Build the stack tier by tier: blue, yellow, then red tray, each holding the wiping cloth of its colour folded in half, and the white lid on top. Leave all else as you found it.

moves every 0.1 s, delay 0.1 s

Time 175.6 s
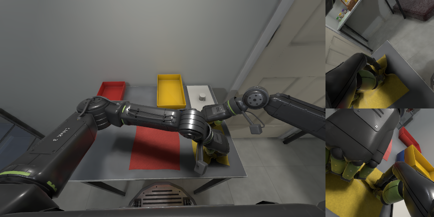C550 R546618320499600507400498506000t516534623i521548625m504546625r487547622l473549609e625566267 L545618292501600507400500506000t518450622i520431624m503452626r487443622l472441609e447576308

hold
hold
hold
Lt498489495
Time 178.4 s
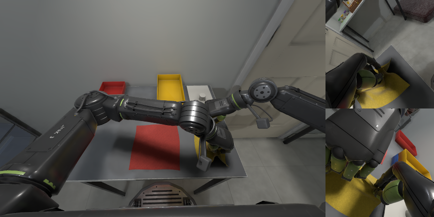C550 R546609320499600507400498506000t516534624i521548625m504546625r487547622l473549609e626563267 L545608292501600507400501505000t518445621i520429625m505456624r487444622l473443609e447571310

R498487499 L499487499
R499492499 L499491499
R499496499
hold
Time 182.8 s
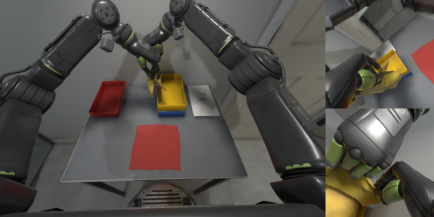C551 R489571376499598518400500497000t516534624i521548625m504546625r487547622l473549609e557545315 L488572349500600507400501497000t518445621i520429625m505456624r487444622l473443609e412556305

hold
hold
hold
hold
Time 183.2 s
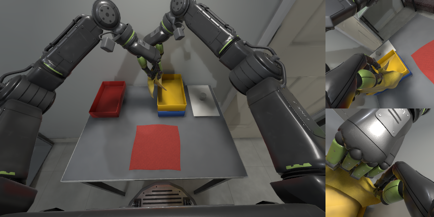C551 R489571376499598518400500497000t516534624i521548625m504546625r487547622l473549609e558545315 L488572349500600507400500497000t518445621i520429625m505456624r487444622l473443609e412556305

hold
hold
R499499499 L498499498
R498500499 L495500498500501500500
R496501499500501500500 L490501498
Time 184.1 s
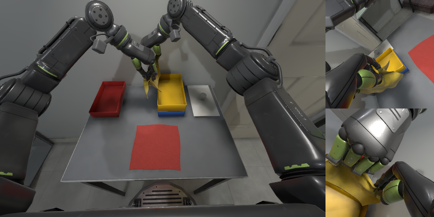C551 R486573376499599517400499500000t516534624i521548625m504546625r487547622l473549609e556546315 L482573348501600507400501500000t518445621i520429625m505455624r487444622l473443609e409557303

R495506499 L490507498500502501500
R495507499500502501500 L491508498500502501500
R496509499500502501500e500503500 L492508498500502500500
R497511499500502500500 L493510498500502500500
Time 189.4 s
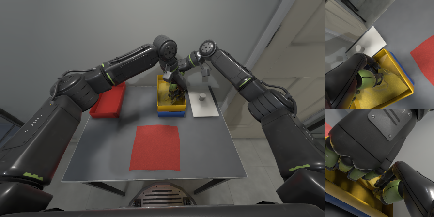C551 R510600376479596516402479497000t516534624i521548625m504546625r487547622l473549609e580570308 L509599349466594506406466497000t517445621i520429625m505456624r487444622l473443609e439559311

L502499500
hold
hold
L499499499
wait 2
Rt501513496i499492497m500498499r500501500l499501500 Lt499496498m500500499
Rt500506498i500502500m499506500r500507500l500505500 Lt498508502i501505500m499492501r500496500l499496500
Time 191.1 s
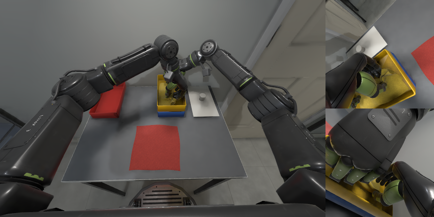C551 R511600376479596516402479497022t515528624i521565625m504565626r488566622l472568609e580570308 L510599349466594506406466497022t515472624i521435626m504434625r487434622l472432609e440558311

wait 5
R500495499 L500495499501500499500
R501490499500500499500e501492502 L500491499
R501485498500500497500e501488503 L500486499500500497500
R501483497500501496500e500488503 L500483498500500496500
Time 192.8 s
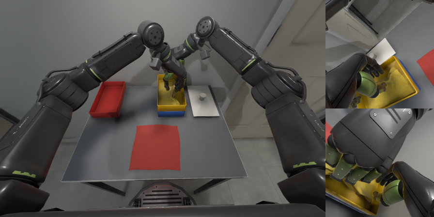C551 R511586376497598517400498497022t515528624i521565625m504565626r488566622l472568609e577557312 L510586349487599507401487497022t515472624i521435626m504434625r487434622l472432609e432558311

L499498499500500498500
R499498499
hold
hold
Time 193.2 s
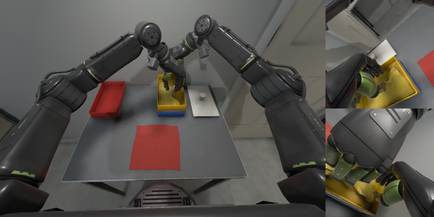C551 R511586376499598517400499497022t515528624i521565625m504565626r488566622l472568609e576556312 L509586348490599507401490497022t515472624i521435626m504434625r487434622l472432609e430559310

R499499499500500498500t500505500i500496500m500494500r500495500l500495500 L498499499500500499500t500495501i500507500m500505500r500505500l500505500
R497500499500500496500 L497499499500500498500
R496501498500500495500t500505500i500495500m500494500r500495500l500495500 L495501498500500497500t500495500i500507499m500506500r500506500l500506500
R496503498501500493500t500504500i500495500m500494500r500495500l500494500 L494503496500500495500t500494500i500507500m500506500r500506500l500506500
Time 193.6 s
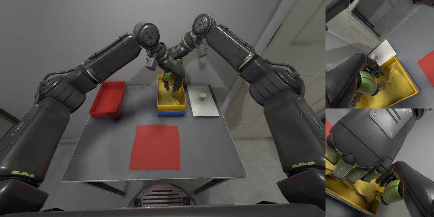C551 R510586376502598517400503497014t515532624i521562625m504560626r488562622l472563609e575555312 L509586349491599507400492497013t515468625i521441626m504439626r487438622l472437609e429560310

R495505498501500492500t500504500i500495500m500494500r500495500l500495500 L494505496500500495500t500494500i500506500m500506500r500506500l500506500
R494506498500500491500t500504500i500495500m500494500r500495500l500494500 L494506497500500494500t500495500i500506500m500506500r500506500l501506500
R495508499500500491500t500504500i500495500m500494499r500495500l500494500 L494508497500500494500t500494499i500505499m500506499r500506500l501506500
R496510499501500491500t500504500i500495500r500495500 L495510497500500494500t500496499m500502499
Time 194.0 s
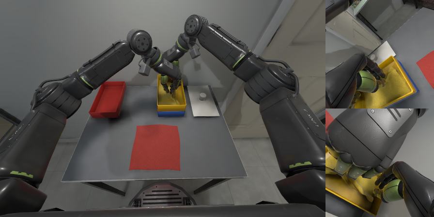C551 R509589375514597517401515497003t515536624i521556625m504553626r488556622l472557609e571553313 L507589347500600507400500497000t515462625i521448626m504446626r487445622l472444609e424564308

R497512498501500492500t500505500i500495500r500495500 L496512497500500495500t501491497i499505498m500502499e488511494
R498514498500500492500t500505500r500497500 L496515497500500495500t501486495i499508497m501502499
R498516498500500492500t500503499i500498499 L496518498500500495500t502483493i499510496m501504498
R498518499501500492500t501509497i500494498m500498499 L497519498500500495500
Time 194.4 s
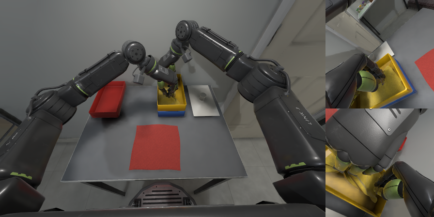C551 R508595375526595518404527497000t515541625i521552626m504550625r488551622l472553609e566553314 L505594347507599507400508497000t514457624i521449626m504448624r487449622l473447609e419569305

R498515499501500494500t501514494i499491496m500496498 L498516499500500497500
R499510498500500497500t502517493i499490496 L500511499501500498500
R500505498500500499500i499490496
hold
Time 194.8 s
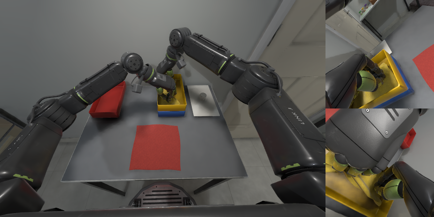C551 R508601375533593518406534497000t515544623i521551625m504549624r488551622l472553609e563554315 L505601346512599508401512497000t514456623i522449626m505449624r487449622l473447609e417575303

L500499498r500504500l500504500
hold
hold
Lr500498499l500497500
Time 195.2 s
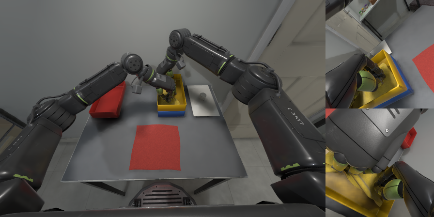C551 R508601375533592519406534497000t515544623i521552626m504549624r488551622l472553609e563555315 L505601346512599508401512497000t514456623i522449626m505449624r487452622l472451610e417575302

R501498500
L501499500r500497500
R501499499
L501499499r500503500l500504500
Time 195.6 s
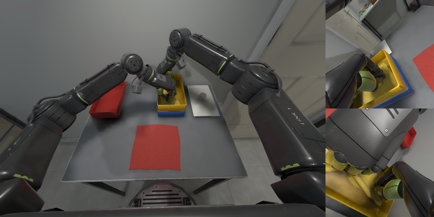C551 R508601375533592519406534497000t515544623i521552626m504549624r488551622l472553609e563554315 L505601347512599508401512497000t514456623i522449626m505449624r487449621l472447610e417575303

Lr500504500
hold
hold
R500500499 L500501498
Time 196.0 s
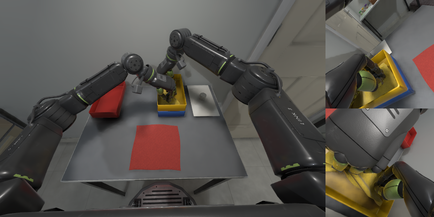C551 R508601375533592519406534497000t515544623i521552626m504549624r488551622l472553609e563555315 L505601346512599508401512497000t514456623i522449626m505449624r487453622l472451610e417575303

R501501499 L500502498
R501501499 L500503499
R501501499 L500502499
L500502499
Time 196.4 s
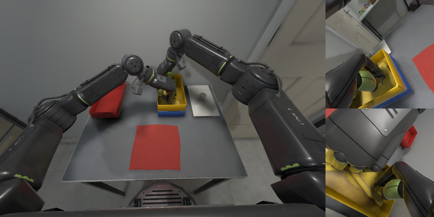C551 R508602375533592519406534497000t515544623i521552626m504549624r488551622l472553609e563555315 L505602346512599508401512497000t514456623i522449626m505449624r487453622l472451610e417576302

R500501499 L500502499
L500502499
R500501499 L500502499
Re498497501 L500503499
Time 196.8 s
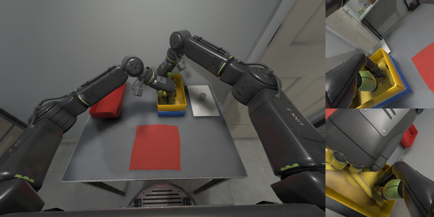C551 R508602375533592519406534497000t515544623i521552626m504549624r488551622l472553609e563555315 L505603346512599508401512497000t514456623i522449626m505449624r487453622l472451610e417577302

R500498499m501495498r500496500l500496500 L500499499
hold
R501499499
hold
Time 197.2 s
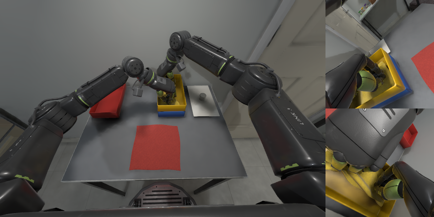C551 R508603376533592519406534497000t515544623i521552626m504548624r488548622l472550610e563555315 L505604346512599508401512497000t514456623i522449626m505449624r487453622l472451610e417577302

hold
Rm500497498r500504500l501503500
hold
R501499499l500503500 L502499500
R502499499 L504499500
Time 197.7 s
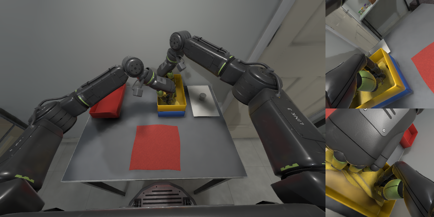C551 R508603376533592519406534497000t515544623i521552626m504549624r488550622l473551609e563555315 L505604346512599508401512497000t514456623i522449626m505449624r487453622l472451610e417577302

R503499499 L505499499
R504499499m500496499r500496500l500496500 L505499499
R504499499 L505499499
R504499499 L505499499
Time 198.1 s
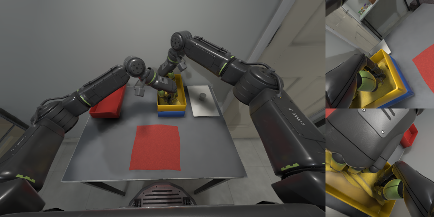C551 R509603376533592519406534497000t515544623i521552626m504549624r488550622l472552610e564555315 L507604346512599508401512497000t514456623i522449626m505449624r487453622l472451610e418577303

R503499498m501496498 L505499499
R503499498 L504499499
hold
L501499499
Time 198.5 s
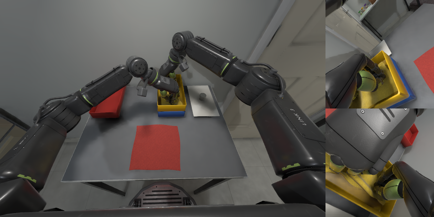C551 R511603375533592519406534497000t515544623i521552626m504548625r488547622l472549609e566555314 L509604346512599508401512497000t514456623i522449626m505449624r487453622l472451610e420577303

hold
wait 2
R501499499 L500499499500500499500
R501500499 L500498499
L500497499500500498500
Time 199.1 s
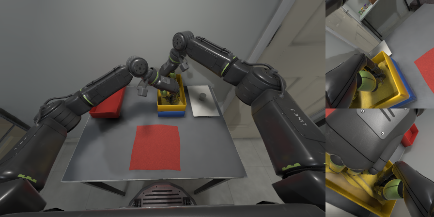C551 R511603375533592519406534497000t515544623i521552626m504548625r488547622l472549609e566555314 L509604346512599508401513497000t514456623i522449626m505449624r487453622l472451610e420577303

R500500499 L500497499
L501498499500500498500
L502498499500500497500
R501500499 L504499500500500497500
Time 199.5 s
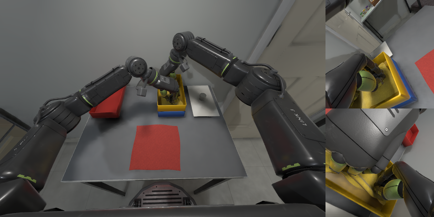C551 R511603376533592519406534497000t515544623i521551626m504548625r488547622l472549609e566556314 L509603346515599507401515497000t514456623i522449626m505449624r487453622l472451610e419578303

L505499500500500498500
L505498500500500498500
L504498499
L502499499
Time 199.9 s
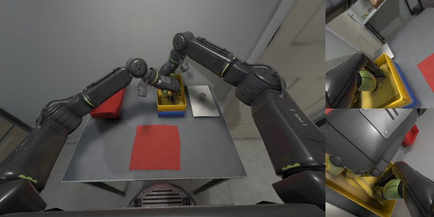C550 R511603376533592519406534497000t515544623i521551626m504548625r488547622l472549609e566556314 L511603347519598507402519497000t514456623i522449626m505449624r487453622l472451610e420579303

hold
hold
R501497499500500502500 L500497499
R501494499500500504500 L500495498
R502489499500500507500 L500492498500501501500
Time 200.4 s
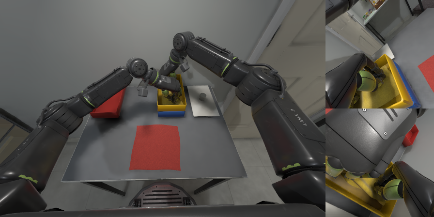C550 R511603376532593518406533497000t515544623i521551626m504548625r488547622l472549609e567556314 L512603347519598507402519497000t514456623i522449626m505449624r487453622l472451610e421579303

R502485499500500510500 L499491498500501503500
R503484500500500512500 L497492497500500507500
R504485500499500512500 L494494495500500511500
R504485499499500512500m500498498r500504500l500502500 L491494495500500513500r500498500l500499500
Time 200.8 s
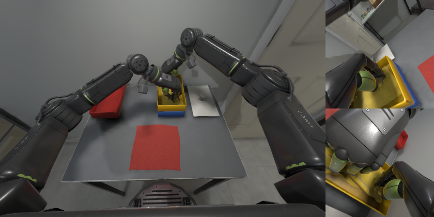C551 R512598376519596518402520497000t515544623i521551626m504548625r488547622l472549609e572556313 L511600346514599507401514498000t514456623i522449626m505449624r487453622l472451610e421576304

R504486499500500512500l500504500 L489495495500500513500r500496500l500496500
R503487500500500512500 L490496495500500512500
R503488500500500511500 L492498495500500512500
R503489499500500509500 L493500496500500513500
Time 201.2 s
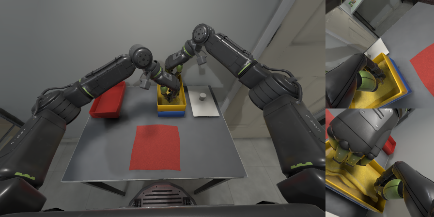C551 R513593376502598518400502497000t515544623i521552626m504549624r488551622l472552609e577559312 L506598344495600507400496498000t514456623i522449626m505449624r487450621l472448609e422569306

R503490499500500508500 L493502497499500513500
R502491499499500507500 L494504497499500512500
R501491498499500506500 L495506497500500510500
R500491498500500505500 L497508498500500507500
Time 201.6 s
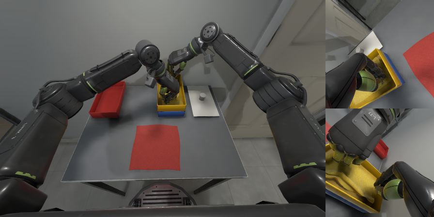C551 R513589376489598517401490497000t515544623i521552626m504549624r488551622l472553609e580560310 L502599343477597506403477498000t514456623i522449626m505449624r487449622l472447610e426564309

R500492499 L499509498500500504500
R499495499500500502500 L500506498500500502500
R499497499500500501500 L499501499
hold
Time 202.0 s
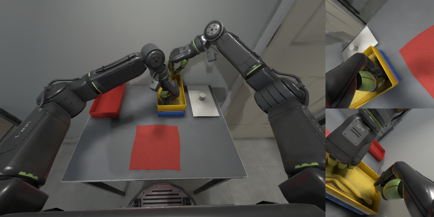C551 R513586376484597517401484497000t515544623i521552626m504549624r488551622l472553609e581561310 L502603342470595506405470498000t514456623i522449626m505449624r487449622l472447610e428564309

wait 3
R499499499
hold
hold
L500500499
L500501499
L500501498
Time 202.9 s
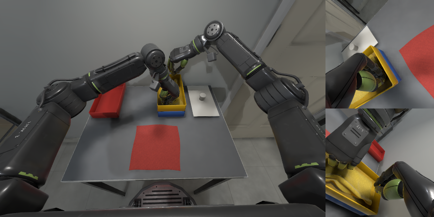C551 R513586376484597517401484497000t515544623i521552626m504549624r488551622l472553609e581561310 L501603343470595506405470498000t514456623i522449626m505449624r487449622l472447610e428564309

L499501498
L499501499r500504500l500504500
L499502499
L499499499
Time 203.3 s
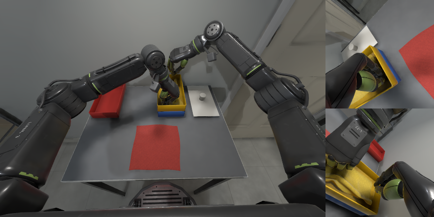C550 R513586376484597517401484497000t515544623i521552626m504549624r488551622l472553609e581561310 L502604343470595506405470498000t514456623i522449626m505449624r487450622l472448610e428564309

Li498510496
hold
hold
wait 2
L500499499
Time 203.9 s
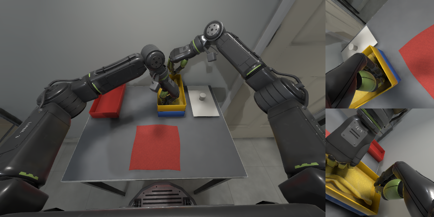C550 R513586376484597517401484497000t515544623i521552626m504549624r488551622l472553609e581561310 L501604342470595506405470498000t514456623i521449626m505449624r487453622l472451610e428564309

L502500499
L503500500
L503500500
L503500500
L503500499
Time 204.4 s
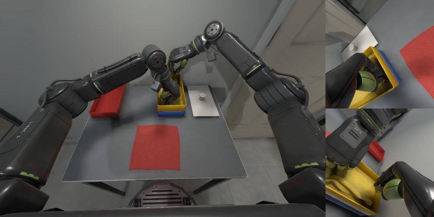C550 R513586376484597517401484497000t515544623i521552626m504549624r488551622l472553609e581561310 L503604343470595506405470498000t514456623i521449626m505449624r487453622l472451610e429564309

L503500499
L503500499
L503500499
L503500499
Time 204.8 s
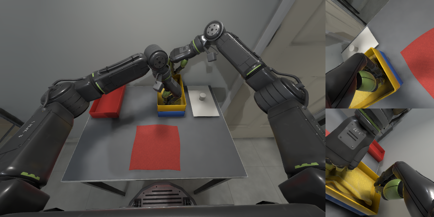C550 R513586376484597517401484497000t515544623i521552626m504549624r488551622l472553609e581561310 L504604343470595506405470498000t514456623i521450625m505449624r487453622l472451610e430564310

hold
hold
hold
L500497499
L499493499
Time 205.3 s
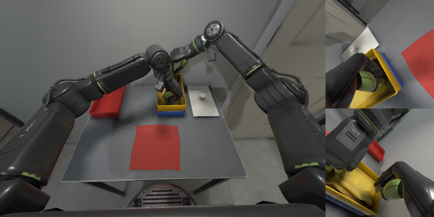C550 R513586376484597517401484497000t515544623i521552626m504549624r488551622l472553609e581561310 L505604343470595506405470498000t514456623i521450625m505449624r487453622l472451610e431564310

L499487500501500499500
L499483500501500498500
L498481501501500496500
L498480503500500495500
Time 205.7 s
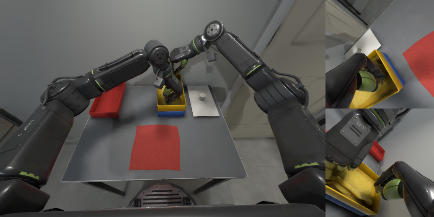C551 R513586376484597517401484497000t515544623i521552626m504549624r488551622l472553609e581561310 L505599343471595506404471498000t514456623i521449626m505449624r487453622l472451610e431562310

L498481505500500496500i499510496r500496500l500496500
L498484506500500496500
L498488506500500497500
L498491504500500498500
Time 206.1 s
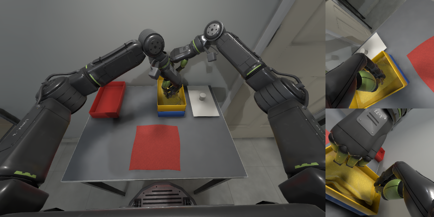C551 R513586376484597517401484497000t515544623i521552626m504549624r488551622l472553609e581561310 L505592345477597507403477497000t514456623i521449626m505449624r487451621l472449609e429560310

L499495502
hold
L500499499
hold
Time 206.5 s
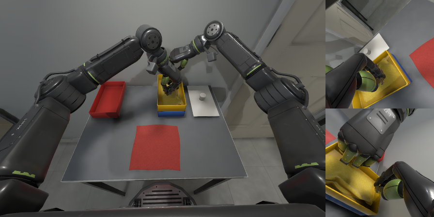C551 R513586376484597517401484497000t515544623i521552626m504549624r488551622l472553609e581561310 L504590347479598506402479497000t514456623i521449626m505449624r487449622l472447610e429560310

hold
L501502497500500499500
L502504496500499498500
L503508495500499496500
L505511495501500495500
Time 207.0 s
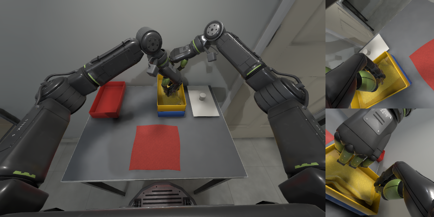C551 R513586376484597517401484497000t515544623i521552626m504549624r488551622l472553609e581561310 L505591346481598506402481497000t514456623i521449626m505449624r487449622l472447610e429561310

L505513494501500494500
L505514495500500494500
L504515496500500495500
L503514497500500496500
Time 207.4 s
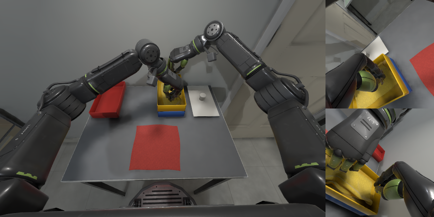C551 R513586376484597517401484497000t515544623i521552626m504549624r488551622l472553609e581561310 L508598344489599507401489497000t514456623i521449626m505449624r487449622l472447610e427567308

L501511498500500497500
L500507499
L500503499500500499500
hold
